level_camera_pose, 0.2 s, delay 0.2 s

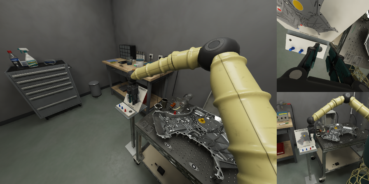R -45 488 644, 0 100 -1, 69 -1 -72, 32. Base. Camera 617, 0 52 85, 100 0 0
R489622411500600499569499428032 B500500500

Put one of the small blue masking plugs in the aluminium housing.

R466622424500600500569500428031
